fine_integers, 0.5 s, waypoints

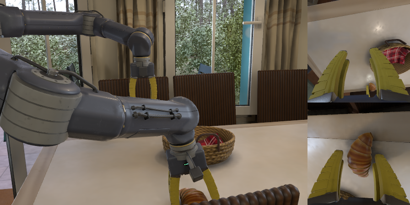R 687 -250 793, 20 1 -98, -98 7 -20, 83. L 602 248 956, 1 0 -100, 100 -1 1, 60. Camera 503 -939 1225, 11 97 -22, 99 -12 -2
68732,-24979,79274,-20266,21790,-1915,8277,60157,24826,95611,22240,22111,159,6001

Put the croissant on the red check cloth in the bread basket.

68745,-24949,78859,-20267,21789,-1914,5983,53542,31370,95972,22233,22199,129,5964
